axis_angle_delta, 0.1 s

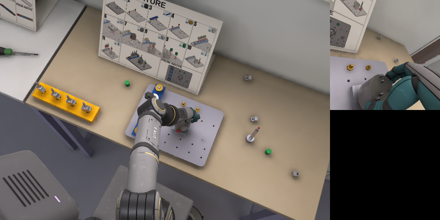R 383 47 83, 1 0 -100, 66 -75 0, 51, tips 19 8 104, 17 73 105, 3 70 105. Base. Camera 9 -63 1126, 34 16 -93, 44 -90 1

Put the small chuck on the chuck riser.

position: 0.0 0.0 -0.1; rotation: 0.33 -0.91 0.23 0.1; gripper: 3.6; thumb: -0.1 2.1 -0.4; index: 0.0 -0.9 0.0; middle: 0.1 -1.6 -0.4
base: 0.0 0.0 0.0
